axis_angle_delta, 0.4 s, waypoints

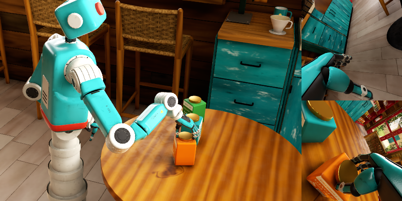R 353 -284 858, 0 0 -100, 94 -35 0, 48, tips 10 5 82, 14 59 83, 3 66 83, -9 57 80, -18 58 72. L 190 131 643, 0 0 -100, -100 0 0, 63, tips 10 8 81, 14 -69 82, 3 -70 83, -8 -70 80, -19 -69 68. Camera -338 -1264 1615, 43 77 -47, 89 -46 5

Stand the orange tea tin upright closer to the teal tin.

right position: 1.8 1.9 1.4; rotation: 0.01 0.01 -1.00 12.6; gripper: 3.0; thumb: 0.2 3.0 -0.7; index: -0.1 -1.6 -0.1; middle: 0.0 -1.1 0.0; ring: 0.0 -0.4 0.0; little: 0.0 0.0 0.0
left position: 0.0 0.0 0.0
